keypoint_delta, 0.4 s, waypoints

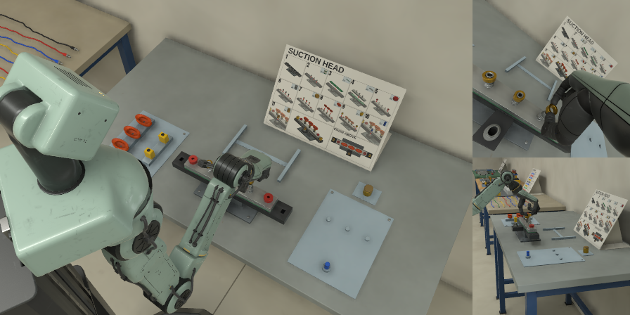R 2 1181 765, 0 100 0, 53 0 85, 10, tips 22 36 129, 24 74 131, 8 54 76, -13 51 67. Base. Camera 1326, -3 81 59, 100 4 0

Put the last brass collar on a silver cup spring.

R501508500503499507493499491t500506498i501494497m500500500r500500500 B500500500
